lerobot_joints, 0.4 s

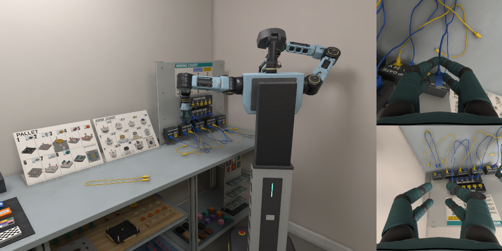R joints 133 40 -88 115 110 -74 -48, 403 -17 530, 45 37 -81, -64 77 0, 25, tips 19 -20 131, 19 20 131, -19 20 131, -19 -20 131. L joints 68 114 -84 113 93 -74 -19, 285 530 202, 0 -1 -100, -95 31 0, 0, tips 19 4 131, 19 -5 132, -19 -13 131, -19 12 131. Torso joints 836. Base. Camera -1465 305 626, 96 12 -25, 12 -99 -2
{"right_j1.pos": 132.9, "right_j2.pos": 39.6, "right_j3.pos": -87.5, "right_j4.pos": 115.4, "right_j5.pos": 109.9, "right_j6.pos": -74.2, "right_j7.pos": -47.9, "right_grip.pos": 22, "right_thumb_x.pos": 18.6, "right_thumb_y.pos": -20.4, "right_thumb_z.pos": 131.0, "right_index_x.pos": 18.6, "right_index_y.pos": 20.5, "right_index_z.pos": 130.9, "right_middle_x.pos": -18.6, "right_middle_y.pos": 20.0, "right_middle_z.pos": 131.1, "right_ring_x.pos": -18.6, "right_ring_y.pos": -20.2, "right_ring_z.pos": 130.9, "left_j1.pos": 68.1, "left_j2.pos": 113.9, "left_j3.pos": -84.1, "left_j4.pos": 113.1, "left_j5.pos": 92.9, "left_j6.pos": -73.5, "left_j7.pos": -18.9, "left_grip.pos": 0, "left_thumb_x.pos": 19.0, "left_thumb_y.pos": 4.2, "left_thumb_z.pos": 131.3, "left_index_x.pos": 18.6, "left_index_y.pos": -5.1, "left_index_z.pos": 132.2, "left_middle_x.pos": -18.6, "left_middle_y.pos": -13.2, "left_middle_z.pos": 130.5, "left_ring_x.pos": -18.6, "left_ring_y.pos": 12.0, "left_ring_z.pos": 130.9, "t1.pos": 835.8, "forward.pos": 0.0, "left.pos": 0.0, "turn_left.pos": 0.0}

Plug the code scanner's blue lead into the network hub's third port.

{"right_j1.pos": 132.9, "right_j2.pos": 39.6, "right_j3.pos": -87.5, "right_j4.pos": 115.4, "right_j5.pos": 109.9, "right_j6.pos": -74.2, "right_j7.pos": -47.9, "right_grip.pos": 22, "right_thumb_x.pos": 18.6, "right_thumb_y.pos": -20.2, "right_thumb_z.pos": 131.0, "right_index_x.pos": 18.6, "right_index_y.pos": 20.8, "right_index_z.pos": 131.2, "right_middle_x.pos": -18.6, "right_middle_y.pos": 20.0, "right_middle_z.pos": 131.1, "right_ring_x.pos": -18.6, "right_ring_y.pos": -19.6, "right_ring_z.pos": 131.0, "left_j1.pos": 69.6, "left_j2.pos": 95.1, "left_j3.pos": -72.3, "left_j4.pos": 114.0, "left_j5.pos": 90.6, "left_j6.pos": -86.6, "left_j7.pos": -10.2, "left_grip.pos": 0, "left_thumb_x.pos": 19.0, "left_thumb_y.pos": -23.6, "left_thumb_z.pos": 112.0, "left_index_x.pos": 18.6, "left_index_y.pos": 35.8, "left_index_z.pos": 97.5, "left_middle_x.pos": -18.6, "left_middle_y.pos": 25.4, "left_middle_z.pos": 103.8, "left_ring_x.pos": -18.6, "left_ring_y.pos": -27.4, "left_ring_z.pos": 102.3, "t1.pos": 835.7, "forward.pos": -0.1, "left.pos": -0.1, "turn_left.pos": 0.0}
